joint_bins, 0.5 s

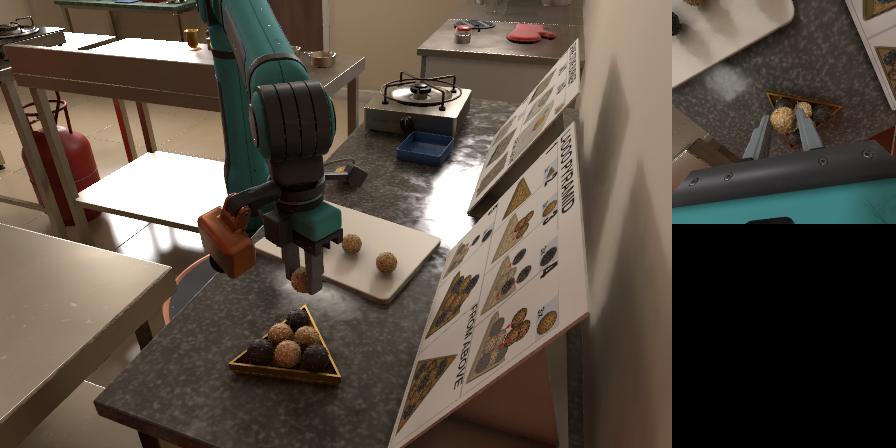R joints -3 -5 107 0 78 63, 600 29 100, -1 1 -100, 87 50 0, 34. Camera 1147 -57 528, -82 20 -53, 25 97 -2

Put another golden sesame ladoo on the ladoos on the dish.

141 140 121 128 123 114 70
